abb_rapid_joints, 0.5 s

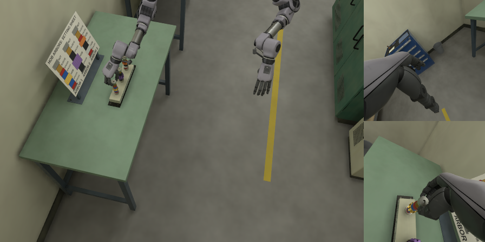R joints 4 11 85 -7 -57 33, 498 -392 163, 0 1 -100, 89 -46 -1, 23, tips 14 28 124, 22 66 125, 5 65 124, -12 41 56, -28 40 51. L joints -24 56 122 30 -54 33, 408 432 305, 0 0 -100, -100 0 0, 96, tips 15 12 123, 26 -105 124, 5 -106 125, -16 -106 122, -40 -102 103. Torso joints 738. Base. Camera 1511 223 1677, -49 -9 -87, -23 97 3
T_ROB_R: MoveAbsJ [3.6,11.0,85.2,-7.3,-56.5,32.5], vmax, fine, tool0;
T_ROB_R: g_MoveTo 22.7;
T_ROB_R: Set_thumb [14.2,28.1,123.9];
T_ROB_R: Set_index [22.2,66.3,125.3];
T_ROB_R: Set_middle [5.0,65.2,124.2];
T_ROB_R: Set_ring [-11.6,41.4,56.5];
T_ROB_R: Set_little [-27.6,39.7,51.5];
T_ROB_L: MoveAbsJ [-23.5,55.5,121.7,30.2,-53.6,32.6], vmax, fine, tool0;
T_ROB_L: g_MoveTo 96.0;
T_ROB_L: Set_thumb [15.0,12.0,123.1];
T_ROB_L: Set_index [25.9,-105.4,124.4];
T_ROB_L: Set_middle [5.0,-106.2,125.3];
T_ROB_L: Set_ring [-16.1,-106.3,121.7];
T_ROB_L: Set_little [-39.7,-102.0,103.2];
Set_torso [738.2];
Set_base [0.0,0.0,0.0];

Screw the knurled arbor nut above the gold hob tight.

T_ROB_R: MoveAbsJ [18.1,1.8,63.8,-35.9,-82.5,93.5], vmax, fine, tool0;
T_ROB_R: g_MoveTo 7.7;
T_ROB_R: Set_thumb [15.9,41.1,120.0];
T_ROB_R: Set_index [21.3,59.8,122.8];
T_ROB_R: Set_middle [5.0,60.0,122.4];
T_ROB_R: Set_ring [-11.6,42.2,55.8];
T_ROB_R: Set_little [-27.4,39.7,51.5];
Set_base [-0.1,0.0,0.0];
